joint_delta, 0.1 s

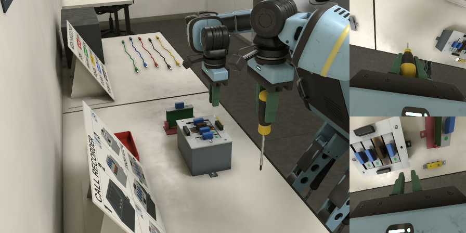R joints 106 25 -79 113 -94 100 -94, 415 -68 160, 0 0 -100, 1 -100 0, 18. L joints 134 61 -85 110 -73 107 -127, 436 313 312, -1 0 -100, 1 -100 0, 29. Torso joints 425. Base. Camera 794 965 702, -20 -85 -48, -97 25 -4

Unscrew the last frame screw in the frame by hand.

R506432494426488496493500 L500500500500500500500471 B500500500
